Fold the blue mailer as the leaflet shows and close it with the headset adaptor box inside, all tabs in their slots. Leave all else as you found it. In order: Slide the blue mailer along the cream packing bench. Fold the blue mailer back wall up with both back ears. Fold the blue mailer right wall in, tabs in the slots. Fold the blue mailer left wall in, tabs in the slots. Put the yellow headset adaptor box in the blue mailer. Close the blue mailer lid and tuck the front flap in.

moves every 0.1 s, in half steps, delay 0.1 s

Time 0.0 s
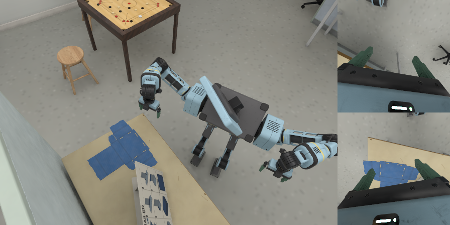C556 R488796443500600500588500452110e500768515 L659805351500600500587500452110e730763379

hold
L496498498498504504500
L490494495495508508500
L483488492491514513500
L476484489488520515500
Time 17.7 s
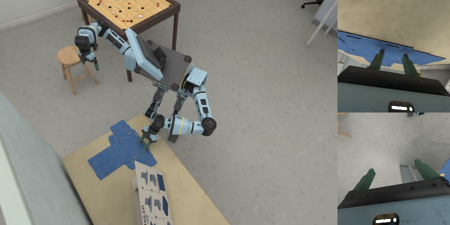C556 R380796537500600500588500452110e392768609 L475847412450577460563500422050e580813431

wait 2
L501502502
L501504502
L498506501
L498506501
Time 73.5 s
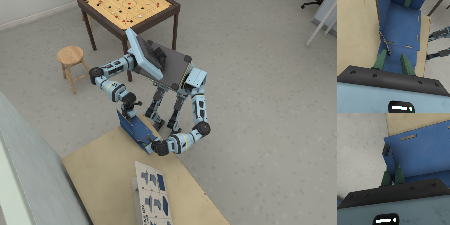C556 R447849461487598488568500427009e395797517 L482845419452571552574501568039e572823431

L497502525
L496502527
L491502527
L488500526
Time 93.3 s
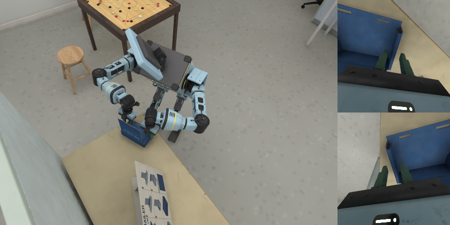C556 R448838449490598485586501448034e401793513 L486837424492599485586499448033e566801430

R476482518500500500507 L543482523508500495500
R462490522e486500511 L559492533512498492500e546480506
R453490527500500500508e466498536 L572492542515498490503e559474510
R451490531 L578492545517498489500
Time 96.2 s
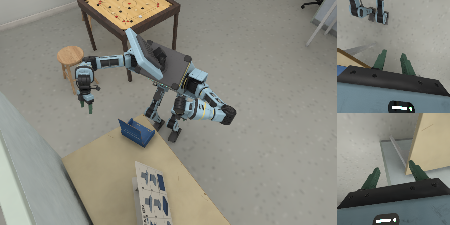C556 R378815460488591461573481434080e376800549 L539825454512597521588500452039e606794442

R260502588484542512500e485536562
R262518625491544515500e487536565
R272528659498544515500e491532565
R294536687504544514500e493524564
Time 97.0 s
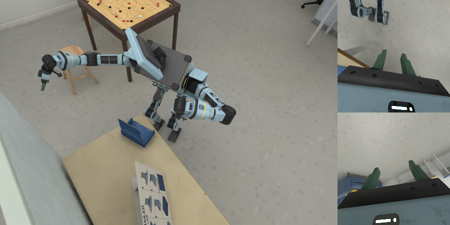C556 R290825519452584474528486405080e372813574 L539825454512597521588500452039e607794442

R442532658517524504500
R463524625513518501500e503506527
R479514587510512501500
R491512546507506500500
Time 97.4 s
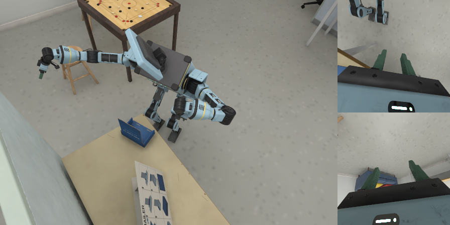C556 R276832553447585492510497401080e372814582 L539825454512597521588500452039e606794442

R496504517
hold
hold
hold
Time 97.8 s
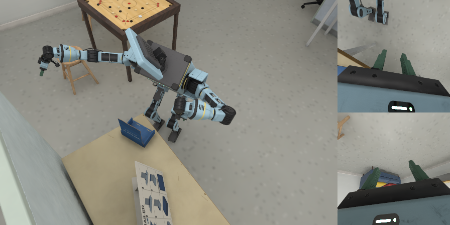C556 R275833559447585496508500400080e372814584 L539826454512597521588500452039e606794442

B499500503
B496500510
B492499520
B488498531
B484497541
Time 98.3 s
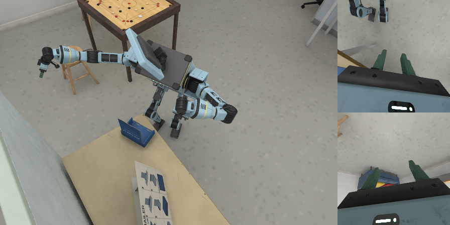C556 R276833553447585494511500401080e373814581 L543826456511597521589500454039e610794446

B481497550
B478497557
B475496564
B473495570
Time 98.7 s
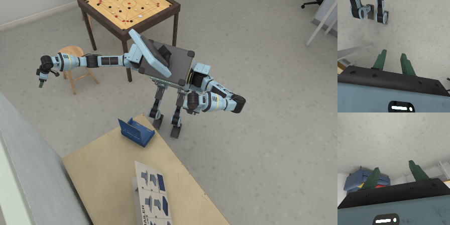C556 R282833526449585487525500403080e374814567 L560826468508597523595500467039e629794467

B472494575
B471494578
B469494580
B469495581
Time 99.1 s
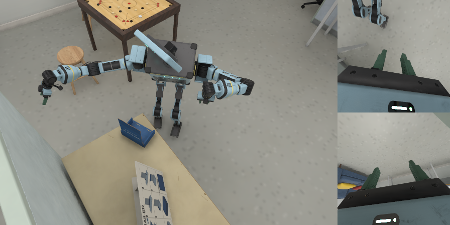C556 R299833486453585476545500411080e379814546 L583826490503597524599500489039e650794505

B470495580
B470494578
B471494574
B474495569
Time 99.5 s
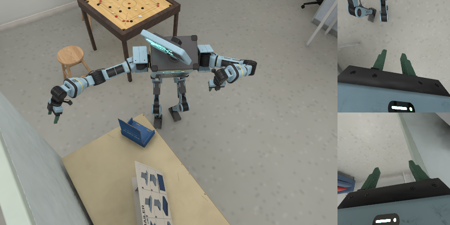C556 R327833448460585465565500424080e391814526 L602826520497597524599500513039e663794551

B476496564
B478497557
B481497549
B485498540
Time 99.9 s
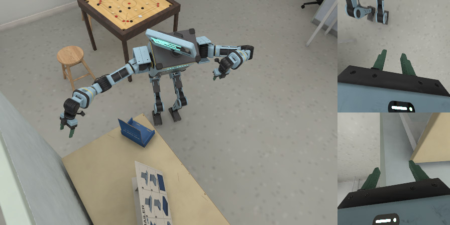C556 R356833423467585458579500438080e403814512 L612826547492597523595500532039e666794589

B489498530
B493499520
B496500510
B498499503
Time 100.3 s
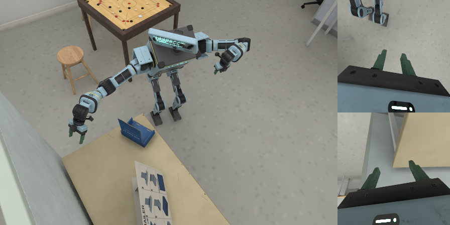C556 R372833413471585455584500446080e410814506 L614826561490597522591500541039e664794608

B498497502
B497495505
B494492508
B492489511
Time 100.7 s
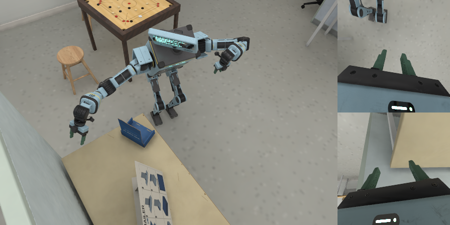C556 R373833412472585455585500447080e410814505 L614826563490597522591500542039e663794610

B490486513
B489484516
B487482518
B485480520
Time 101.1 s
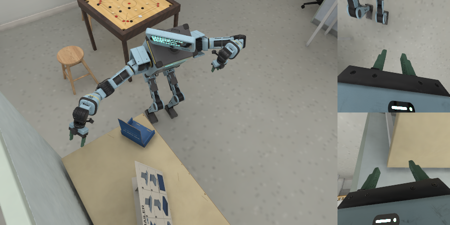C556 R373833408474585454587500451080e408814503 L609826568489597522589500545039e656794617

B484477522
B483475525
B481473527
B480471528
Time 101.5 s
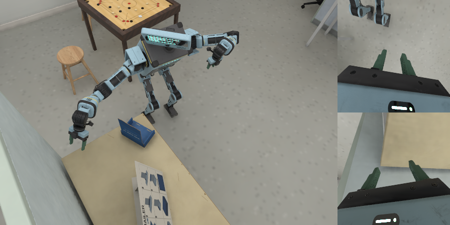C556 R376833401477585452590500456080e403814498 L600826576488597521586500551039e644794628

B479469530
B478467532
B476466534
B475464535
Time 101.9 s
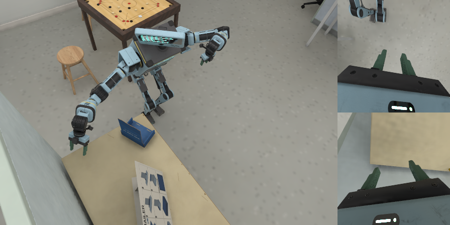C556 R379833391481585450594500465080e398814490 L587826586486597520581500559039e626794642

B475463536
B474462537
B473461538
B473460539
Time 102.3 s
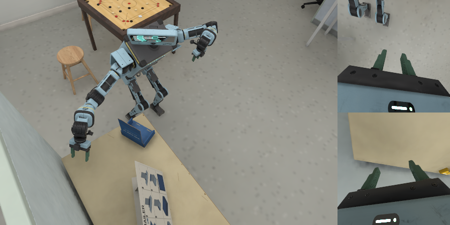C556 R385833381487585449597500475080e393814481 L570826597484597518574500567039e603794656

B473459539
B472459540
B472459540
B472458540
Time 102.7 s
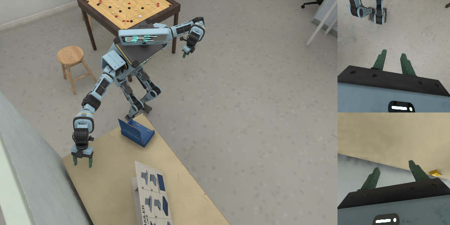C556 R392833370493585447599500487080e388814470 L550826606482597516566500575039e576794669

B472458540
B472459540
B472460540
B473460539
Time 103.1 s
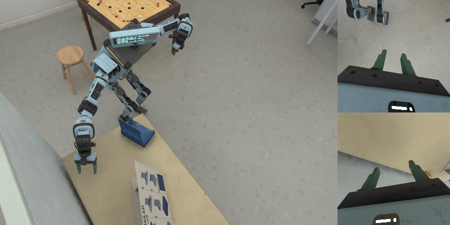C556 R401833359499585447600500499080e385814459 L529826613480597514556500583039e548794679

B473460538
B474461537
B475462537
B475464536
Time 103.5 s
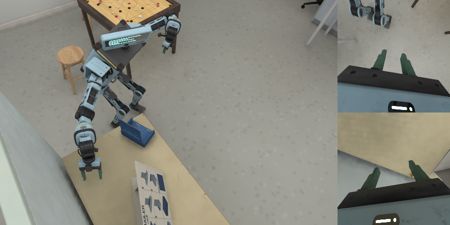C556 R410833351505585447599500510080e383814448 L509826617479597511546500589039e519794685

B476466534
B477467532
B478468531
B480470529
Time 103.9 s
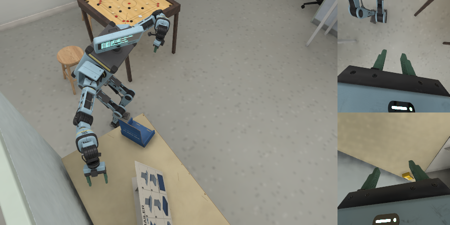C556 R419833344511585448598500520080e383814438 L490826620478597509537500593039e493794688

B481472527
B482475525
B483477523
B485479521
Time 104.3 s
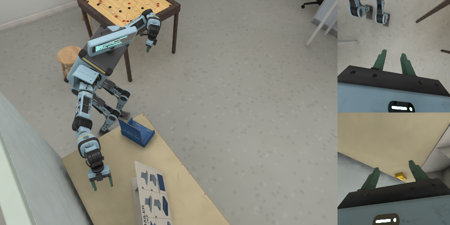C556 R428833339515585449596500529080e383814429 L475826619477597507529500596039e472794688

B487481519
B489483516
B490486514
B491489511
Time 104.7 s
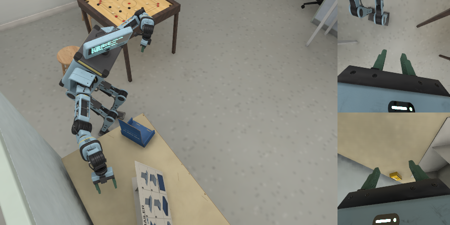C556 R433833336518585450594500534080e384814424 L464826619477597506523500597039e458794687

B493491509
B496493506
B498496504
hold
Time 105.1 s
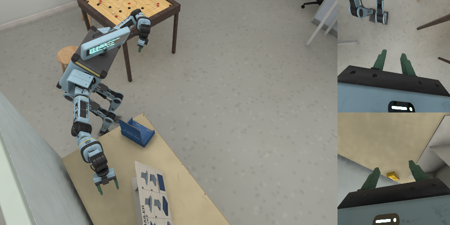C556 R436833335519585451593500537080e384814421 L459825618477597505521500598039e451794686

hold
hold
hold
hold
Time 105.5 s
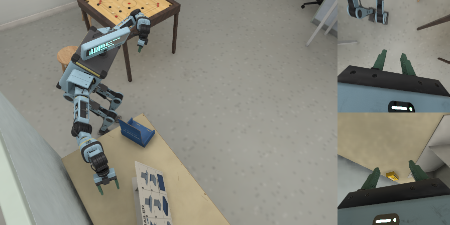C556 R437833335520585451593500537080e384814421 L459826618476597505520500598039e451794686

B501498500
B503494500
B506488500
B509483500
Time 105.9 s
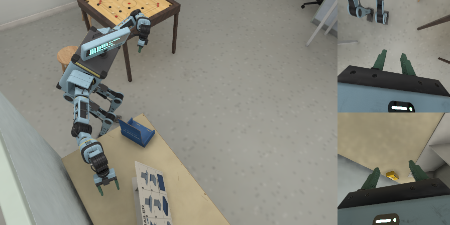C556 R437833334520585450593500537080e384814420 L459826617477597505520500598039e451794685

B511478500
B513473500
B515469500
B517467500
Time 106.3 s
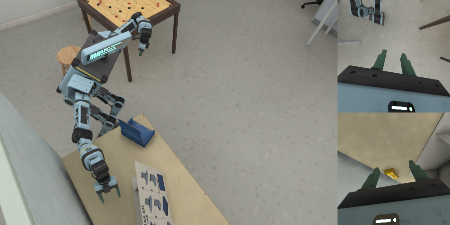C556 R440833322520585451593500537080e387814410 L462826606477597505520500598039e453794675

B518465500
B519464501
B519463501
B518464500
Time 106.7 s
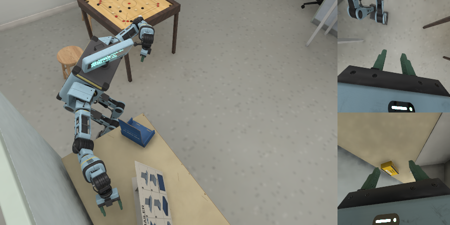C556 R445833306520585451593500537080e392814394 L467826589476597505520500598039e458794659

B517466500
B516469500
B514472500
B512476500
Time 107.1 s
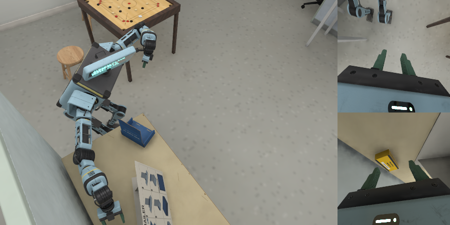C556 R449833290520585451593500537080e396814378 L471826574476597505520500598039e462794643

B510480500
B507485500
B505491500
hold
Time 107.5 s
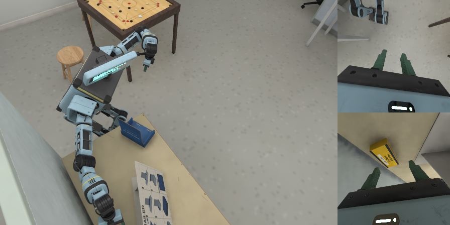C556 R451834281520585451593500537080e399814368 L473826565476597505520500598039e465794634

hold
hold
hold
hold
